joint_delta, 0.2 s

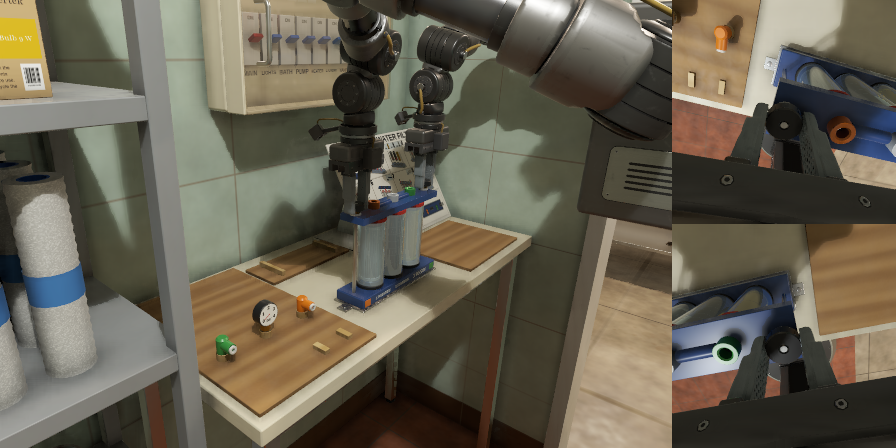R joints 108 7 -110 98 -70 15 1, 503 -59 205, 0 0 -100, -1 -100 0, 30. L joints 116 21 -126 107 -59 16 -6, 510 185 205, 0 0 -100, 1 -100 0, 31. Torso joints 756. Base. Camera -16 883 481, 60 -73 -34, -77 -64 1

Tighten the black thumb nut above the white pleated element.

R494501511498488496782491 L508493487501513504224490 T499 B500500500
